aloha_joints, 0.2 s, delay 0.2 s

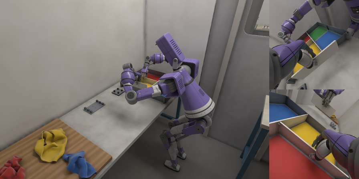R joints 119 48 -92 73 129 -75 -79, 549 -195 863, -3 7 -100, -13 99 7, 27, tips 15 25 125, 21 68 125, 4 67 125, -13 67 122. L joints 99 46 -42 109 108 -96 -37, 435 124 983, 0 0 -100, 18 98 0, 0, tips 14 -38 124, 21 -52 125, 2 -50 125, -14 -48 122. Torso joints 334. Base. Camera -350 1263 1760, 50 -69 -52, -82 -57 -2
[1.721, 0.797, -0.732, 1.902, 1.890, -1.667, -0.652, 0.00, 0.014, -0.038, 0.124, 0.021, -0.052, 0.125, 0.002, -0.050, 0.125, -0.014, -0.048, 0.122, 2.068, 0.837, -1.605, 1.275, 2.259, -1.309, -1.384, 0.28, 0.015, 0.025, 0.125, 0.021, 0.068, 0.125, 0.004, 0.067, 0.125, -0.013, 0.067, 0.122, 0.334, 0.000, 0.000, 0.000]

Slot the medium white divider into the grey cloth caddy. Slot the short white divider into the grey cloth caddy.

[1.737, 0.794, -0.728, 1.901, 1.898, -1.675, -0.642, 0.00, 0.015, -0.071, 0.107, 0.019, -0.032, 0.114, 0.005, -0.038, 0.117, -0.013, -0.045, 0.120, 2.182, 0.858, -1.631, 1.298, 2.297, -1.347, -1.316, 0.27, 0.015, 0.025, 0.125, 0.021, 0.068, 0.125, 0.004, 0.068, 0.125, -0.013, 0.068, 0.122, 0.328, 0.000, 0.000, 0.000]
